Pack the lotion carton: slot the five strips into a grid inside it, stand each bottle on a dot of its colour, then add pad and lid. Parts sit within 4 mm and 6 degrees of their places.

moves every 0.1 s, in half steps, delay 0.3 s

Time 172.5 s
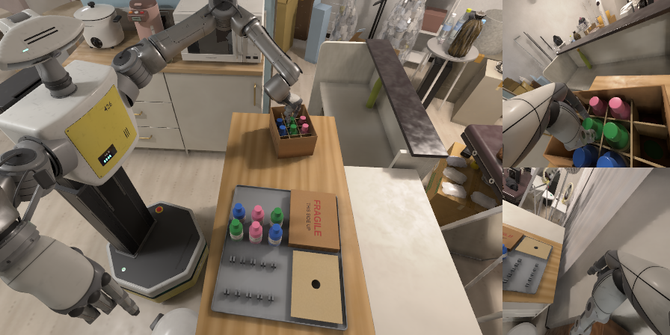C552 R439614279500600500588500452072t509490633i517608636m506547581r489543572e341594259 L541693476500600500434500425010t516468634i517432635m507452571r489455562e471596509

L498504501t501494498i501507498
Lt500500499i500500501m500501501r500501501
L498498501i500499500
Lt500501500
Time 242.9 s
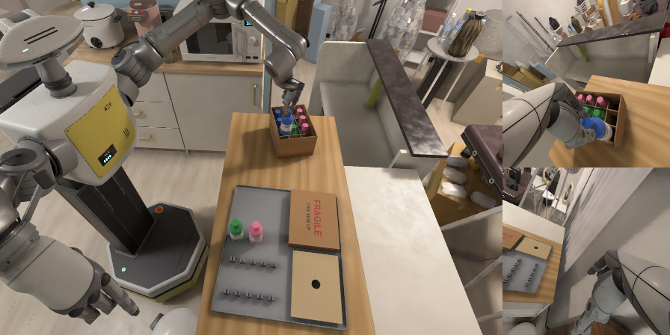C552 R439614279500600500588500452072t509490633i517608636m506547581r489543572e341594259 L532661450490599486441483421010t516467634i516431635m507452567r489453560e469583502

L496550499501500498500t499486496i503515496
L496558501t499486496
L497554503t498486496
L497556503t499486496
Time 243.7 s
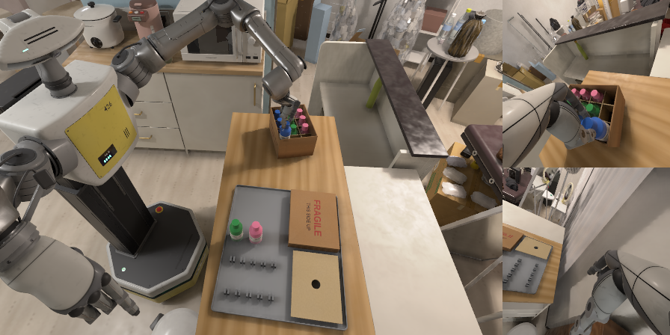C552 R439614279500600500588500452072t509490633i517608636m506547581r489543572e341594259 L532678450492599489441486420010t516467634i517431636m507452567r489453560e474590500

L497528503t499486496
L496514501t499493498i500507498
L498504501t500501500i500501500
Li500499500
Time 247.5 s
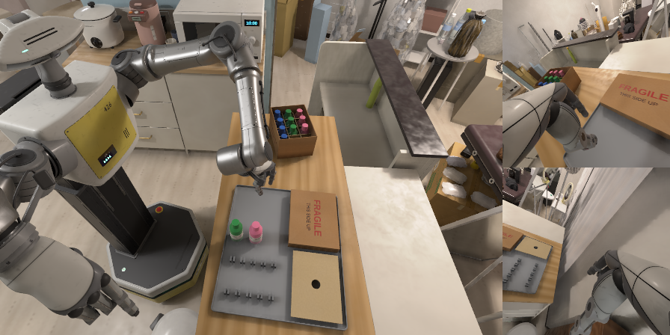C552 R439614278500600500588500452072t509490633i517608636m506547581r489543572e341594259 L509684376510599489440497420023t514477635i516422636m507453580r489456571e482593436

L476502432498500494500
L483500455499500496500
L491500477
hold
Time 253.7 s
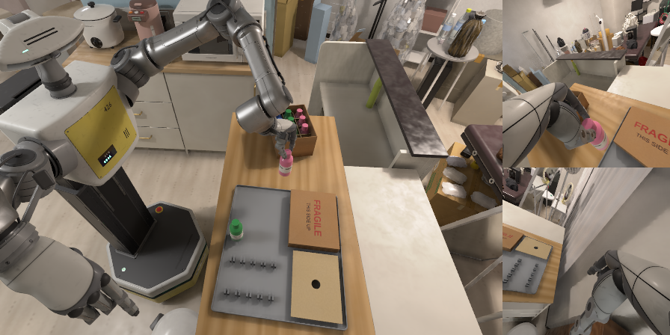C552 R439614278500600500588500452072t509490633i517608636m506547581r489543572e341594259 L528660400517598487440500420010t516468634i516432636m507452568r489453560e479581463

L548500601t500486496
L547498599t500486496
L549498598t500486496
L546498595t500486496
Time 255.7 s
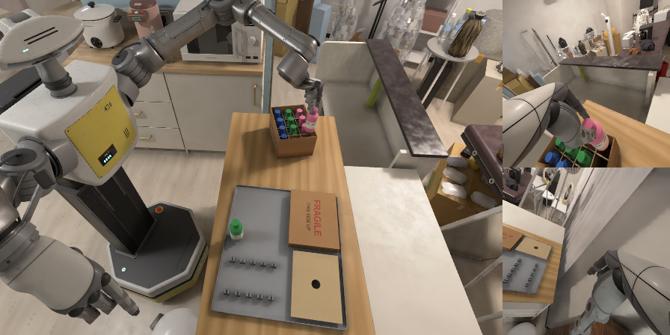C552 R439614279500600500588500452072t509490633i517608636m506547581r489543572e341594259 L557661453517598488440500420010t516468634i516432636m507452568r489453560e473587498

L498510499t500486496
L495522497t500486496e509506487
L496540499t500486496e513512486
L498554499t500486496
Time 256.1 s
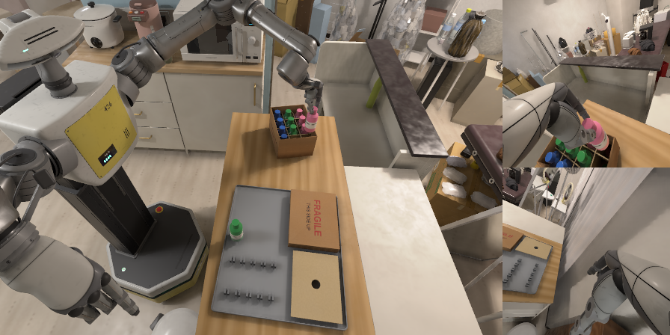C552 R439614279500600500588500452072t509490633i517608636m506547581r489543572e341594259 L557661454517598488440500420010t516468634i516432636m507452568r489453560e473587499

L498558501t500486496
L499554502t500486496
L497560503t500486496
L496570501t500486496
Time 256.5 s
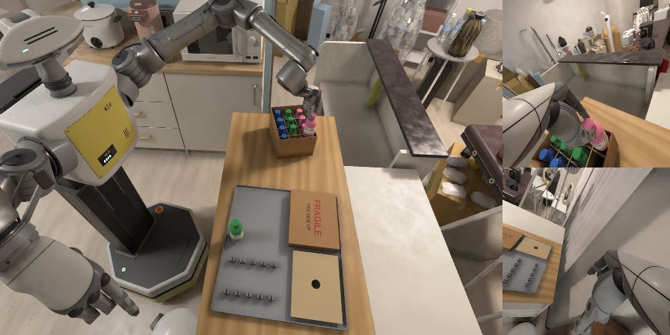C552 R439614278500600500588500452072t509490633i517608636m506547581r489543572e341594259 L557668453517598488440500420010t516468634i516432636m507452568r489453560e475590497

L496566501t500486496
L497552503t500486496
L496534501t500486496i503515496
L496520501t500489497i502511497
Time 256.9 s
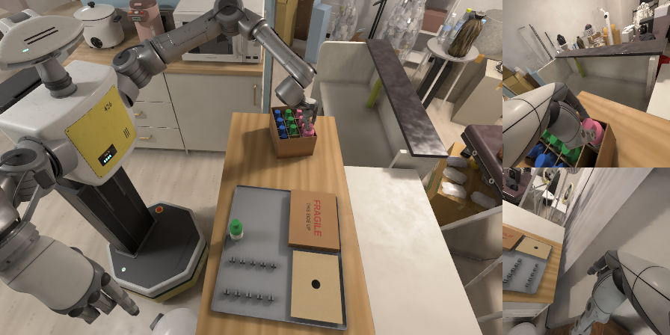C552 R439614279500600500588500452072t509490633i517608636m506547581r489543572e341594259 L556684453517598488440500420010t516468634i516432636m507452568r489453560e478596495

Lt500496499i501504499
L499500502t500501500i499499500
L501500502
Li499499500
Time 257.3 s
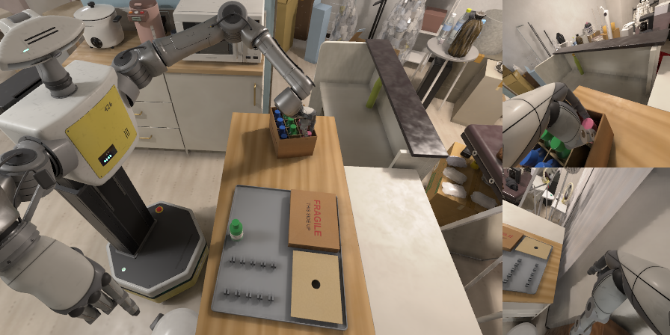C552 R439614279500600500588500452072t509490633i517608636m506547581r489543572e341594259 L556693453517598488440500420010t516468634i517432636m507452567r489453560e480601494

Lt500501500i500498500
Lt500503500i500496500
Lt499505500i500494500
Li500493500
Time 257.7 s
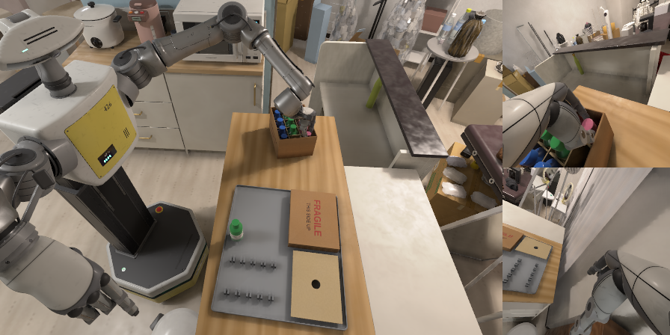C552 R439614278500600500588500452072t509490633i517608636m506547581r489543572e341594259 L556693453517598488440500420012t515470634i516431636m507452567r489453560e480601494

Lt499505500i499492500
Lt499506500i499491500
Li499490501
Lt499507500
Li500489502
Lt499508501
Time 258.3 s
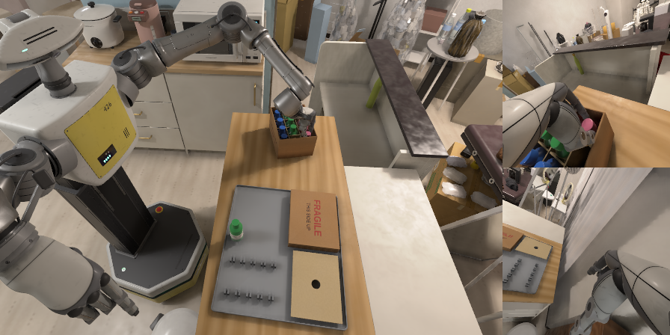C552 R439614278500600500588500452072t509490633i517608636m506547581r489543572e341594259 L556693453517598488440500420013t515470634i516430634m507452567r489453560e480601494

Li500489501
Lt498509501i499489501
L502498499i499488501
L502486499t498509502
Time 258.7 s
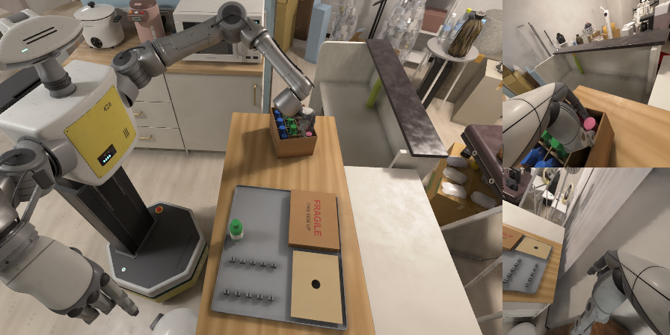C552 R439614278500600500588500452072t509490633i517608636m506547581r489543572e341594259 L556693453517598488440500420014t515471633i516429635m507452567r489453560e480601494

L499470498t498512501i500485501m500501503r500501503
L493444490t498512501i500487500m500502507r500501505
L484428473500502500500m499501509r500501506e490462495
L464446446502506501500t499505500i500501500m499501508r500501506e497464476
L444480422504512505500t501495500i500508500m499500506r500501505
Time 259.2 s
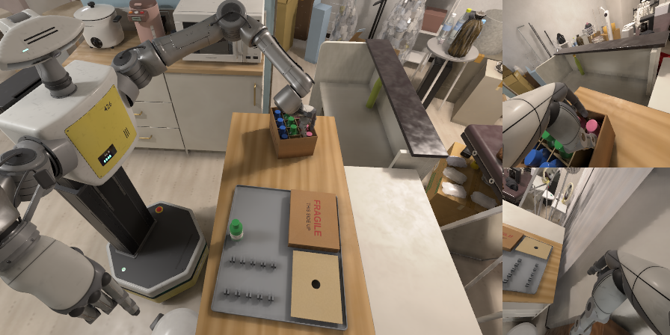C552 R440614279500600500588500452072t509490633i517608636m506547581r489543572e341594259 L556689453517598488440500420024t514476634i516419636m507452569r489454562e480599494

L439498411505514505500t501493500i500509500r500502504
L439504411505512505500t501493500i500506500m500499502
L437504412504512505500r500501502
L437504412504512505500i500502500
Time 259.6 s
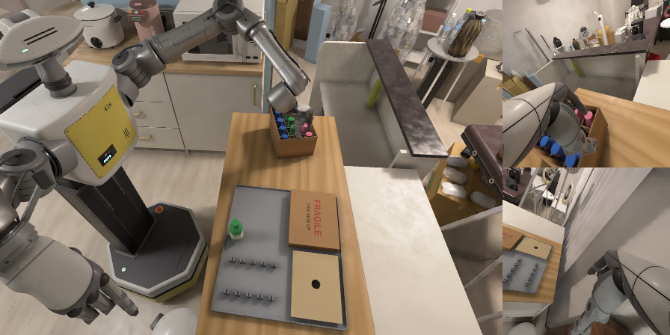C552 R439614278500600500588500452072t509490633i517608636m506547581r489543572e341594259 L547681440515598488435501424030t513482635i516417636m506454579r489455569e479592491

L437504410503512503500e514494432
L437504412503512503500e512494426
L437504412504512505500
L437504412504512505500
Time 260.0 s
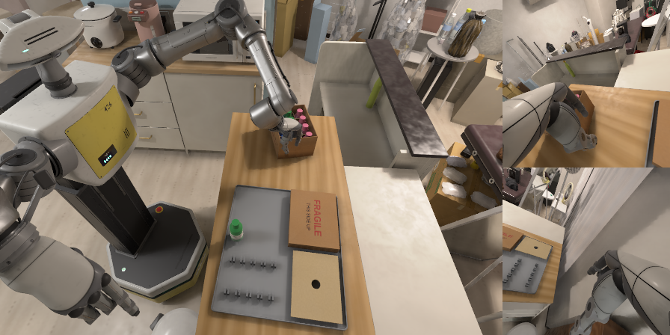C552 R439614278500600500588500452072t509490633i517608636m506547581r489543572e341594259 L534682420511599491429502430023t514477635i516421636m507453580r489456571e481590479

L438504414504512505500
L440502413503512503500
L438504414503512503500
L437504412503512503500
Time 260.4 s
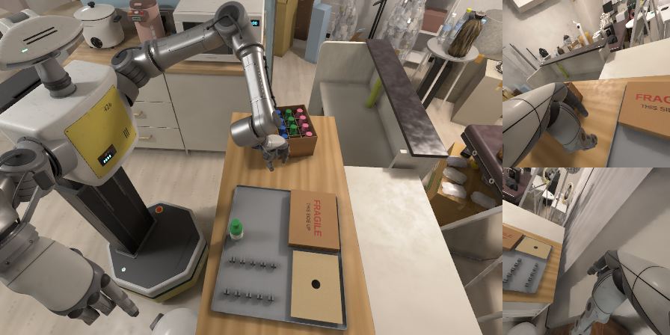C552 R439614278500600500588500452072t509490633i517608636m506547581r489543572e341593259 L520683400508599493423502437023t514477634i516421636m507453580r489456572e483589463

L437504412503512503500
L437504412504512505500e485510411
L437504412504512505500
L438502414503512503500
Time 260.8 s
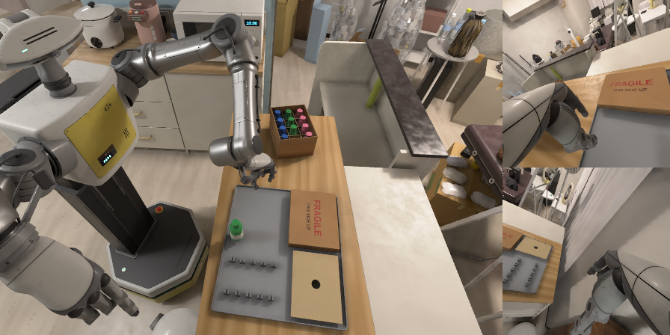C552 R439614278500600500588500452072t509490633i517608636m506547581r489543572e341593259 L506684380505600496417502444023t514477634i516421636m507453580r489456572e483591445

L441502419501512504500
L448504427501510504500
L462502446501508502500
L476500467
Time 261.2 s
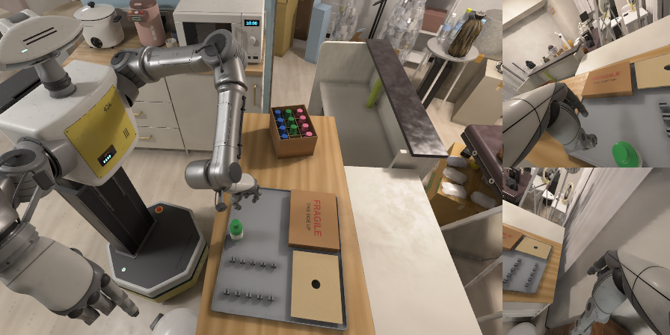C552 R439614278500600500588500452072t509490633i517608636m506547581r489543572e341593259 L492685361502600499412501452023t514477634i516421636m507453580r489456572e478593426

L488498489500502500500
hold
hold
L499498502
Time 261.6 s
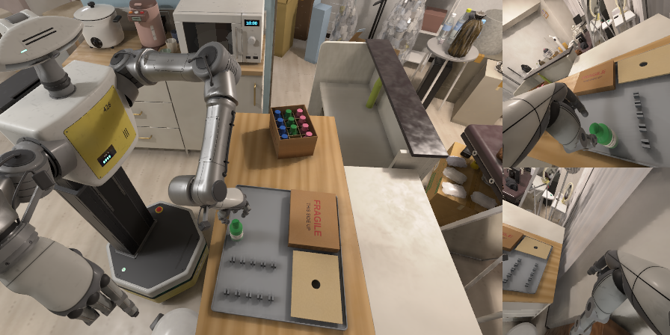C552 R439614278500600500588500452072t509490633i517608636m506547581r489543572e341593259 L485686350500600500410500456023t514477634i516421636m507453580r489456572e474595415

L499500502
L499506502
L499512502
L499522502
